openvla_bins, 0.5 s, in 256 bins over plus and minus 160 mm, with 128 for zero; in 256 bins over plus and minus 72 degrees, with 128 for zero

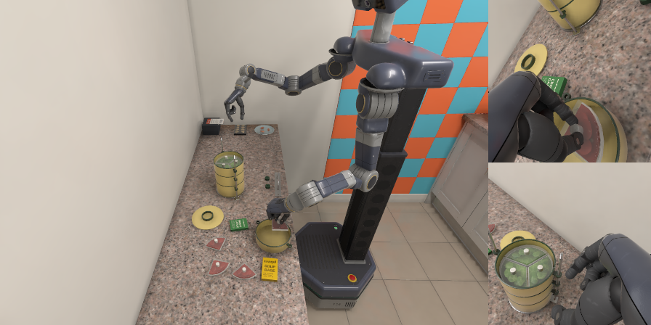R -37 -214 1243, 21 96 16, -91 26 -32, 22, tips 15 21 124, 15 72 125, 7 43 74, -10 40 66, -21 39 60. L 136 225 1017, 3 81 58, 78 34 -52, 2, tips 14 -34 124, 16 -57 126, 6 -45 63, -10 -42 56, -22 -42 51. Base. Camera 872, -3 -81 -58

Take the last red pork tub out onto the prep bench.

128 128 128 128 128 128 58 128 128 128 128 128 128 128 128 128 128 128 128 128 128 128 74 141 108 127 104 110 0 128 128 128 128 128 128 128 128 128 128 128 128 128 128 128 128 128 128
